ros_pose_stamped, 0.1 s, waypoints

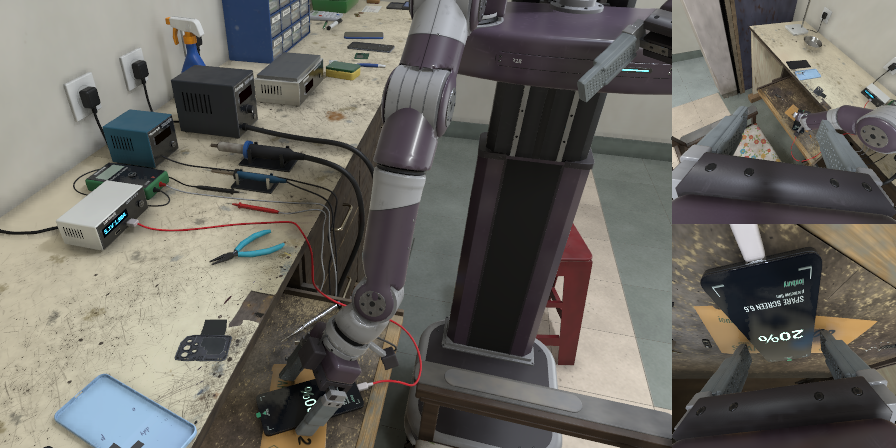R 539 -345 757, 32 -47 -82, 82 57 -1, 94. L 443 4 1241, 59 -59 -56, -67 -74 6, 94. Camera 988 -151 1437, -78 -23 -58, -27 96 -1
right_pose: {position: {x: 0.5391, y: -0.3452, z: 0.7566}, orientation: {x: 0.442, y: 0.846, z: -0.142, w: 0.261}}
right_gripper: {position: 0.0936}
left_pose: {position: {x: 0.4428, y: 0.0038, z: 1.2412}, orientation: {x: 0.827, y: -0.306, z: 0.429, w: 0.195}}
left_gripper: {position: 0.0940}

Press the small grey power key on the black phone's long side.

right_pose: {position: {x: 0.5391, y: -0.3450, z: 0.7562}, orientation: {x: 0.442, y: 0.847, z: -0.141, w: 0.260}}
left_pose: {position: {x: 0.4430, y: 0.0038, z: 1.2408}, orientation: {x: 0.827, y: -0.306, z: 0.429, w: 0.195}}
